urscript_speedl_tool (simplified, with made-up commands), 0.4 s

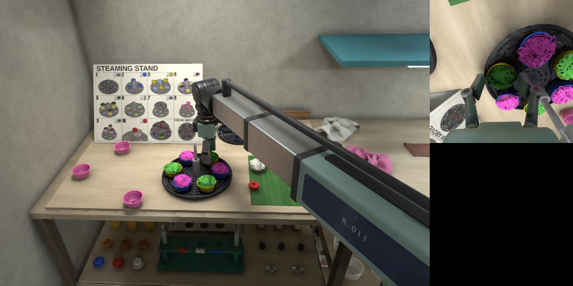R -34 600 851, 1 100 0, -22 0 -98, 67. Base. Camera 1456, -1 55 84, 100 3 0

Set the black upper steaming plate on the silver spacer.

speedl(in_tool([0.035, -0.098, -0.142, 0.00, 0.00, 0.00]), a=5)
rq_move(134)
set_base([0.000, 0.000, 0.000])
